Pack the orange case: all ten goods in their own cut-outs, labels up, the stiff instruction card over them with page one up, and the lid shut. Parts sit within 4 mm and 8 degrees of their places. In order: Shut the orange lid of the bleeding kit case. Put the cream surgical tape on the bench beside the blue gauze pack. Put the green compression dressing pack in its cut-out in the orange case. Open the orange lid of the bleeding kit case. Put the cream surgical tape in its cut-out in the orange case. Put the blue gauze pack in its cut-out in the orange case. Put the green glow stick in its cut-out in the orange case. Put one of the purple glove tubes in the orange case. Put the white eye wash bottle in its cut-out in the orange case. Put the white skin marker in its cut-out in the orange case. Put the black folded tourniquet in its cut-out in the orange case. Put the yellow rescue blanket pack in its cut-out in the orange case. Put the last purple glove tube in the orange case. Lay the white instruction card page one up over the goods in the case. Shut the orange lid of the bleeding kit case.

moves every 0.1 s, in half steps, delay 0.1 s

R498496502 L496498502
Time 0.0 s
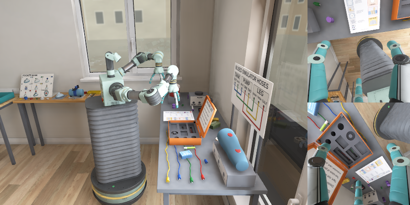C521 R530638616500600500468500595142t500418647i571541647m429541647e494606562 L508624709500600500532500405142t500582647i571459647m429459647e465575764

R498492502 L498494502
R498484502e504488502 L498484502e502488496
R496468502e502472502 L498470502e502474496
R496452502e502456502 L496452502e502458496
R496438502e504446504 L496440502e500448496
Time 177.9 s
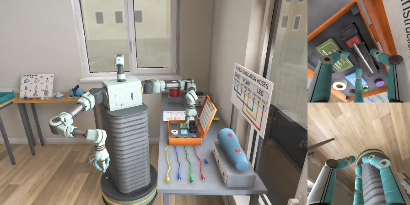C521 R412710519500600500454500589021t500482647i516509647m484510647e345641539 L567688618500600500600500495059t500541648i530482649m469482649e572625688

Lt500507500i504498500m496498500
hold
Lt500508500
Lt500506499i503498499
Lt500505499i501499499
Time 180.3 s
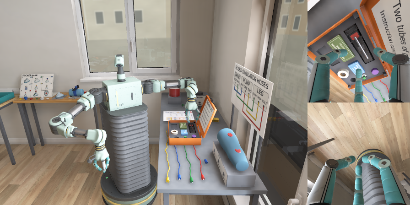C521 R412710519500600500454500589021t500482647i516509647m484510647e346641539 L567675618500600500600500495070t500548646i535480647m465480647e572622688

L498496502
Li501500500
R498494502 L497494506500498500500t500501500i506496499m494496499
R498480500 L496488522500490500500t500504500i509495499m491495499
R500458500 L493480544500482500500i508495500
R500432500 L494480572500472500500
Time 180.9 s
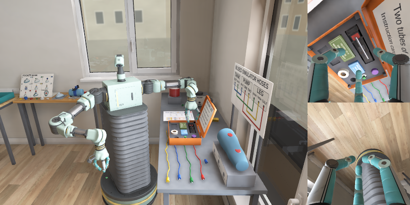C521 R412708518500600500454500589021t500482647i516509647m484510647e345639539 L566673621500600500600500500083t500550646i542476646m458476646e571621691

R500414502 L495486596500462500500m498499500
R498402504 L501492615500456500500e460500608
R498402504e503472494 L508496626500452500500e449506617
R498416504e501462494 L522496627500452500500
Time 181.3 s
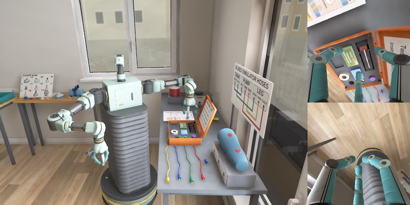C521 R412691519500600500454500589021t500482647i516509647m484510647e344633538 L567672641500600500597500526086t500551646i544474647m456475646e565621708

R498436502 L533494622500452500500
R498462502 L545496618500452500500
L558498611500452500500
L572502599500452500500e458504556
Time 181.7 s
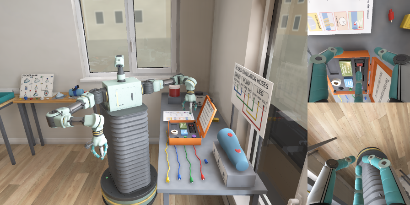C521 R412685519500600500454500589021t500482647i516509647m484510647e344628538 L574671658500600499587500549086t500551646i544474647m456475646e554621725

L581506584502452500500e474506533
L592512563502452500500
L600518543502450500500
L610522524500450498500
